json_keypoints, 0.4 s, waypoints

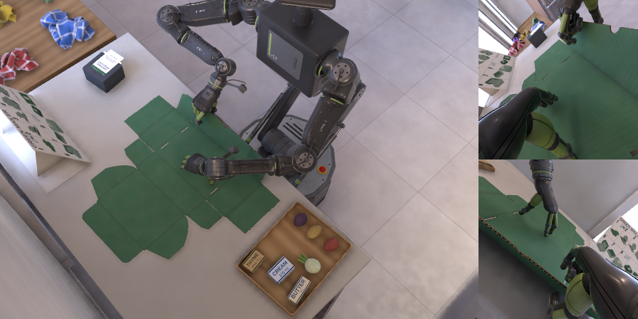R 386 -120 832, 21 3 -98, 97 12 21, 29, tips 16 17 107, 16 77 107, 6 43 74, -10 40 66, -21 39 59. L 544 25 805, 0 -2 -100, -1 100 -2, 96, tips 15 12 123, 21 -106 124, 4 -106 125, -13 -107 122, -28 -104 102. Base. Camera 1107 772 2506, -36 -35 -87, -71 70 1
{"right": {"points": [361.9, -122.7, 949.0, 362.9, -122.5, 826.6, 410.1, -116.8, 836.6], "thumb": [15.9, 16.5, 106.7], "index": [16.1, 76.8, 107.3], "middle": [6.2, 43.4, 74.3], "ring": [-9.9, 40.0, 66.3], "little": [-21.5, 39.1, 59.1]}, "left": {"points": [544.6, 27.2, 925.1, 544.0, 83.0, 804.0, 544.8, -33.0, 806.2], "thumb": [14.8, 12.0, 122.7], "index": [21.1, -106.0, 124.1], "middle": [4.0, -106.4, 125.3], "ring": [-12.5, -106.9, 121.5], "little": [-28.1, -104.4, 102.2]}, "base": [0.0, 0.0, 0.000]}

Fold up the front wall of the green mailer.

{"right": {"points": [361.9, -123.0, 948.9, 363.0, -122.6, 826.5, 410.1, -117.0, 836.5], "thumb": [15.8, 16.3, 106.4], "middle": [6.2, 43.4, 74.4], "ring": [-10.2, 40.8, 65.8], "little": [-21.3, 39.1, 59.1]}, "left": {"points": [544.0, 27.1, 913.6, 543.1, 82.8, 792.5, 544.2, -33.1, 794.7], "index": [21.1, -105.6, 124.2], "middle": [4.1, -105.7, 125.0]}, "base": [0.2, 0.0, 0.000]}
